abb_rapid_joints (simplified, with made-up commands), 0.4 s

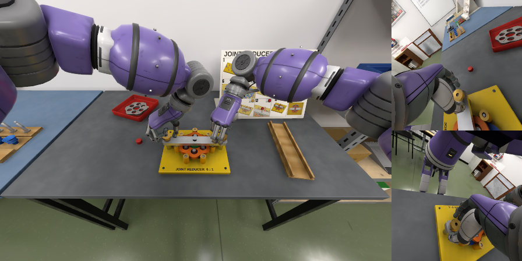R joints 120 31 -94 76 128 -91 -98, 489 -94 84, 0 0 -100, -78 62 0, 40, tips 15 19 124, 23 74 125, 7 75 125, -10 40 66. L joints 140 12 -121 91 105 -101 171, 489 103 85, 0 0 -100, 20 -98 0, 41, tips 15 -19 124, 24 -74 125, 6 -74 125, -10 -40 66. Torso joints 386. Base. Head 0 45. Camera 182 0 418, 71 0 -71, 0 -100 0
T_ROB_R: MoveAbsJ [119.9,31.1,-94.1,75.9,128.0,-91.3,-97.8], v10, fine, tool0;
T_ROB_R: g_MoveTo 40.1;
T_ROB_R: Set_thumb [15.2,19.3,124.5];
T_ROB_R: Set_index [23.4,74.4,125.1];
T_ROB_R: Set_middle [6.7,74.5,125.4];
T_ROB_R: Set_ring [-9.9,40.0,65.8];
T_ROB_L: MoveAbsJ [139.9,12.3,-120.8,90.6,105.2,-101.4,170.6], v10, fine, tool0;
T_ROB_L: g_MoveTo 40.6;
T_ROB_L: Set_thumb [14.7,-18.8,124.4];
T_ROB_L: Set_index [23.5,-74.3,125.1];
T_ROB_L: Set_middle [6.2,-74.4,125.2];
T_ROB_L: Set_ring [-9.8,-40.3,65.7];
Set_torso [385.9];
Set_base [0.0,0.0,0.0];
Set_head [0.0,45.0];

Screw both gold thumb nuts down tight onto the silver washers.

T_ROB_R: MoveAbsJ [120.0,31.1,-94.2,76.0,127.9,-91.2,-97.7], v10, fine, tool0;
T_ROB_R: g_MoveTo 6.9;
T_ROB_R: Set_thumb [17.2,48.1,116.6];
T_ROB_R: Set_index [22.5,59.2,122.2];
T_ROB_R: Set_middle [5.7,57.7,121.1];
T_ROB_R: Set_ring [-9.9,40.0,63.8];
T_ROB_L: MoveAbsJ [139.8,12.1,-120.7,90.3,105.2,-101.5,170.4], v10, fine, tool0;
T_ROB_L: g_MoveTo 8.4;
T_ROB_L: Set_thumb [17.2,-47.1,116.5];
T_ROB_L: Set_index [22.1,-59.0,122.2];
T_ROB_L: Set_middle [5.7,-58.7,120.9];
T_ROB_L: Set_ring [-9.8,-40.3,63.7];
Set_head [0.1,44.9];
